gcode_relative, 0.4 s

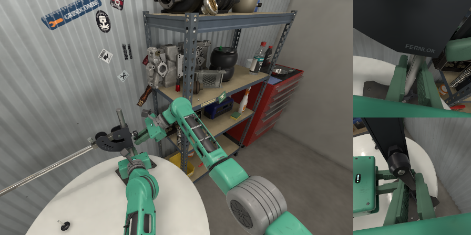R 695 -207 166, 36 75 -55, 93 -36 12, 13. L 713 -187 117, 93 -27 -26, -28 -96 0, 17. Base. Camera 264 -58 624, 58 -53 -61, -67 -74 0

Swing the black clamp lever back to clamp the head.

T1 G91 G1 X-9.7 Y1.7 Z0.4 A1.6 B9.2 C0.2 S0.3
T2 G91 G1 X0.0 Y0.0 Z0.0 A0.0 B0.0 C0.0 S0.0
